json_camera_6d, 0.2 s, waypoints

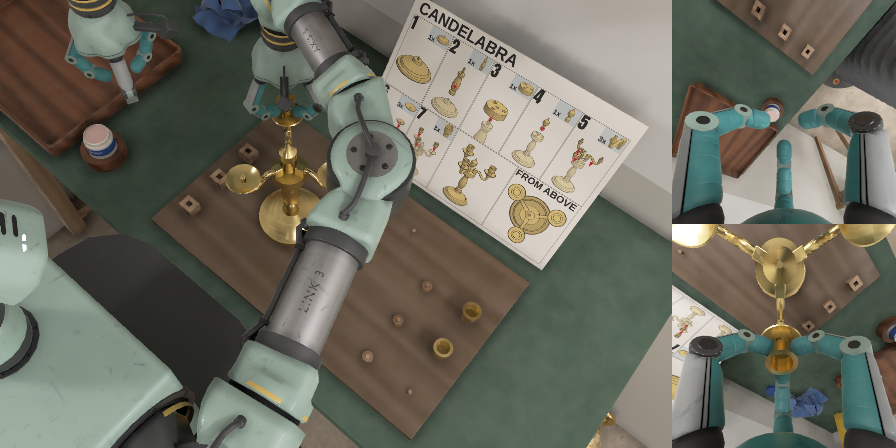R -80 -180 993, -5 50 86, -89 -42 18, 21, tips 0 -22 132, 16 8 132, -15 7 131. L -312 -212 941, -3 47 88, 41 81 -42, 35, tips 0 25 132, 22 -12 132, -22 -12 132. Base. Camera 1011, 3 -47 -88
{"right": {"position": [-0.080, -0.180, 0.993], "rotation": [-0.452, 0.759, -0.469, -0.891, -0.416, 0.185], "gripper": 0.021, "thumb": [0.000, -0.022, 0.132], "index": [0.016, 0.008, 0.132], "middle": [-0.015, 0.007, 0.131]}, "left": {"position": [-0.312, -0.212, 0.941], "rotation": [0.910, -0.353, 0.219, 0.415, 0.807, -0.420], "gripper": 0.035, "thumb": [0.000, 0.025, 0.132], "index": [0.022, -0.012, 0.132], "middle": [-0.022, -0.012, 0.132]}, "base": [0.000, 0.000, 0.000]}

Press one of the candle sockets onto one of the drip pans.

{"right": {"position": [-0.080, -0.176, 0.999], "rotation": [-0.451, 0.757, -0.473, -0.891, -0.415, 0.185], "gripper": 0.007, "thumb": [0.000, -0.014, 0.127], "index": [0.005, -0.001, 0.124], "middle": [-0.006, 0.000, 0.124]}, "left": {"position": [-0.312, -0.212, 0.941], "rotation": [0.910, -0.353, 0.220, 0.415, 0.808, -0.420], "gripper": 0.034, "thumb": [0.000, 0.026, 0.132], "index": [0.022, -0.012, 0.132], "middle": [-0.022, -0.013, 0.132]}, "base": [0.000, 0.000, 0.000]}
